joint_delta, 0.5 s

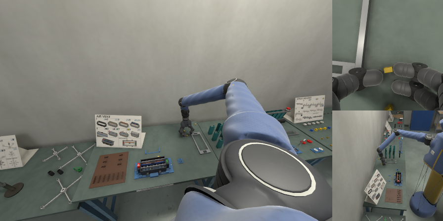R joints 82 68 -118 79 -69 11 39, 560 -718 5, -28 7 -96, 46 89 -7, 14, tips 0 -19 158, 15 18 159, -15 17 160. Torso joints 903. Base. Camera 122 -68 877, 61 -52 -60, -65 -76 0

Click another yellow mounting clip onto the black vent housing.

R500500500500500500500492t500502500i500497501m500490500 B500500500
